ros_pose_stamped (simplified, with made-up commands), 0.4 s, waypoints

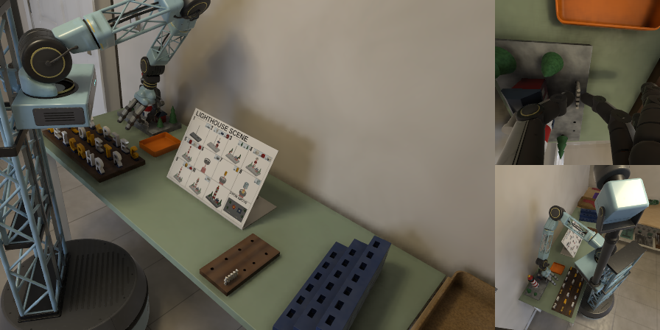R 345 474 58, -16 10 -98, -83 -55 8, 11, tips 0 -18 175, 30 114 165, 0 16 178, -30 116 164. Base. Camera 331 -1312 951, 24 81 -54, 97 -24 8
pose: {position: {x: 0.3454, y: 0.4743, z: 0.0579}, orientation: {x: -0.875, y: 0.475, z: 0.095, w: 0.008}}
gripper: {position: 0.0106}
thumb: {thumb_x: 0.0000, thumb_y: -0.0182, thumb_z: 0.1754}
index: {index_x: 0.0303, index_y: 0.1142, index_z: 0.1653}
middle: {middle_x: 0.0000, middle_y: 0.0157, middle_z: 0.1776}
ring: {ring_x: -0.0303, ring_y: 0.1162, ring_z: 0.1638}
base: {forward: 0.0000, left: 0.0000, turn_left: 0.000}

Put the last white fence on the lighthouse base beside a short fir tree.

pose: {position: {x: 0.3506, y: 0.4107, z: 0.0991}, orientation: {x: -0.852, y: 0.517, z: 0.083, w: 0.001}}
gripper: {position: 0.0197}
thumb: {thumb_x: 0.0000, thumb_y: -0.0222, thumb_z: 0.1754}
index: {index_x: 0.0303, index_y: 0.1242, index_z: 0.1573}
middle: {middle_x: 0.0000, middle_y: 0.0207, middle_z: 0.1776}
ring: {ring_x: -0.0303, ring_y: 0.1230, ring_z: 0.1582}
base: {forward: 0.0004, left: 0.0001, turn_left: 0.000}
